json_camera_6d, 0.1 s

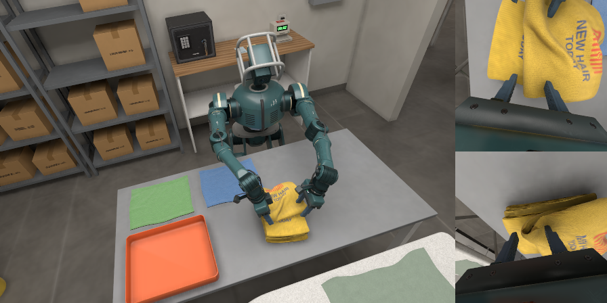R 168 262 1056, 43 71 55, -7 -58 81, 54. L 306 233 1077, -26 71 66, -9 -70 71, 56. Base. Camera 1818, -9 -73 -68
{"right": {"position": [0.168, 0.262, 1.056], "rotation": [-0.898, 0.391, 0.202, -0.069, -0.580, 0.812], "gripper": 0.054}, "left": {"position": [0.306, 0.233, 1.077], "rotation": [-0.962, -0.127, -0.240, -0.086, -0.697, 0.711], "gripper": 0.056}, "base": [0.000, 0.000, 0.000]}

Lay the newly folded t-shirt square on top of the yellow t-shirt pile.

{"right": {"position": [0.168, 0.264, 1.056], "rotation": [-0.898, 0.391, 0.203, -0.069, -0.579, 0.812], "gripper": 0.054}, "left": {"position": [0.306, 0.234, 1.078], "rotation": [-0.962, -0.127, -0.241, -0.086, -0.698, 0.711], "gripper": 0.056}, "base": [0.000, 0.000, 0.000]}
